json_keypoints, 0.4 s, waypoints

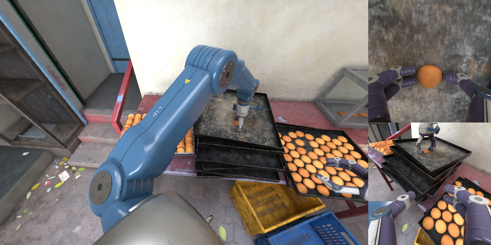R 652 -96 982, 13 86 -50, 98 -5 17, 57, tips 0 -38 146, 12 37 146, -12 37 146. L 667 265 915, 7 -8 -99, -81 -59 0, 48, tips 0 33 130, 12 -32 130, -12 -32 130. Camera 129 62 1467, 43 53 -73, 77 -64 -1
{"right": {"points": [636.9, -198.9, 1042.1, 613.8, -94.1, 975.8, 690.0, -97.8, 988.7], "thumb": [0.0, -37.8, 145.5], "index": [11.5, 36.6, 146.4], "middle": [-11.5, 36.6, 146.4]}, "left": {"points": [658.5, 274.7, 1034.0, 639.2, 244.6, 914.6, 693.9, 284.8, 914.9], "thumb": [0.0, 33.3, 129.7], "index": [11.5, -31.9, 130.5], "middle": [-11.5, -31.5, 130.0]}}

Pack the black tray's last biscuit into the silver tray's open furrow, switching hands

{"right": {"points": [637.2, -198.8, 1041.9, 613.8, -94.1, 975.6, 690.6, -97.8, 988.6], "thumb": [0.0, -37.3, 145.6], "index": [11.5, 37.0, 146.4], "middle": [-11.5, 37.0, 146.4]}, "left": {"points": [658.9, 274.7, 1033.5, 645.3, 248.7, 914.1, 688.4, 280.5, 914.2], "thumb": [0.0, 24.9, 129.8], "index": [11.5, -23.7, 130.5], "middle": [-11.5, -24.3, 130.3]}}
